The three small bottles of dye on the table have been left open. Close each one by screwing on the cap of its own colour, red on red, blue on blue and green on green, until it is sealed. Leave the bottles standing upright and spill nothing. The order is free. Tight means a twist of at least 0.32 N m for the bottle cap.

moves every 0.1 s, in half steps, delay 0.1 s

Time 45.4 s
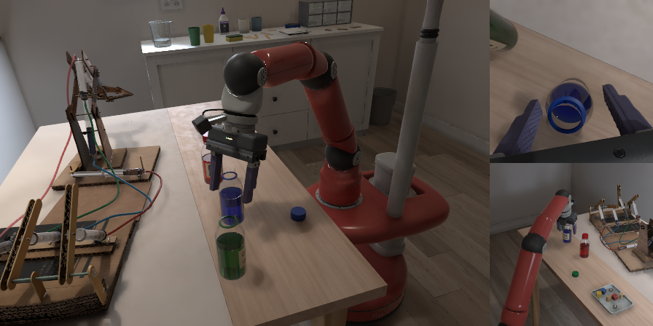C529 R488594393483596477419500559072e544556480

R501498503500500500460
R502498501500500500460
R502498501500500500490
R501498503500500500490
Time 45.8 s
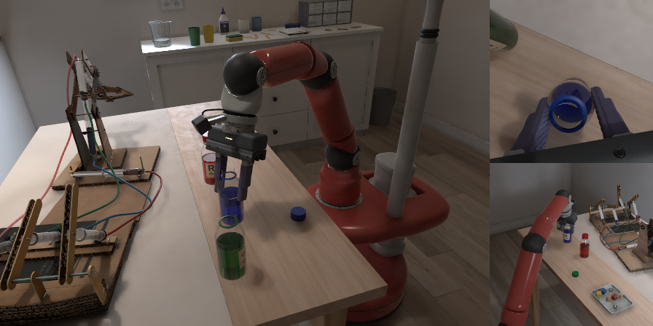C529 R488594393483596476419500559046e544556480

R501498503500500500490
hold
hold
hold
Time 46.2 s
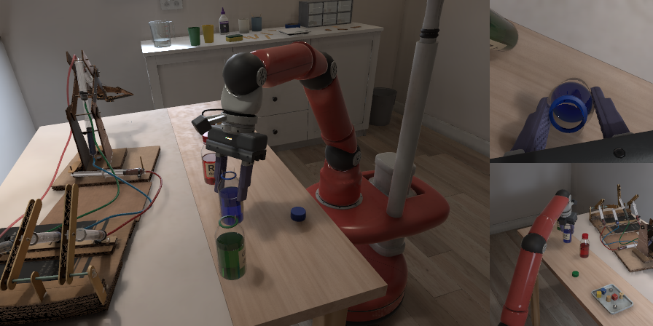C529 R488594393483596477419500559046e543556480

hold
R503496503
R505494504
R507492510
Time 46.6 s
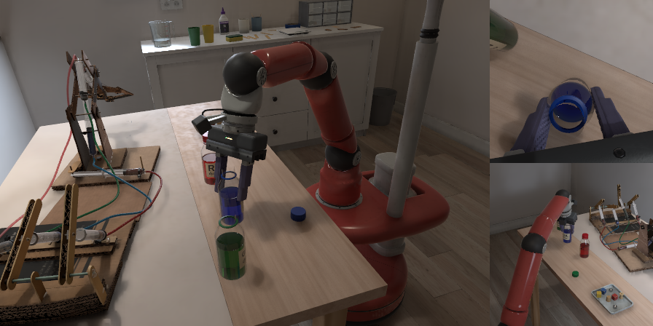C529 R488594393483596477419500559046e544556480

R509494519
R513496535
R517496550
R521494560
